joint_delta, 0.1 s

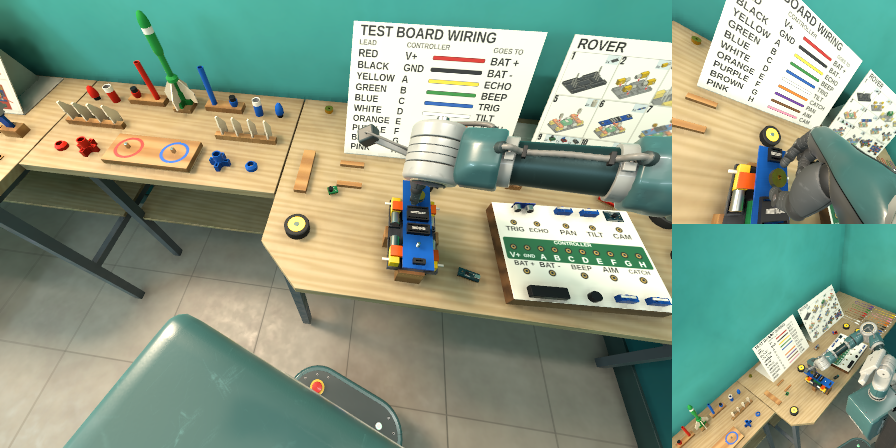R joints 98 18 -109 110 54 -78 102, 510 58 885, -1 -1 -100, 100 -3 -1, 17, tips 14 25 124, 15 69 125, 7 44 65, -10 42 57, -22 41 51. Torso joints 641. Base. Head 28 58. Camera 114 31 1348, 46 25 -85, 48 -88 0

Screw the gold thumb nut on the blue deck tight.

R517575476518502706245502t501499500i500502500m500499507r500498505l501499503 T499 B500500500
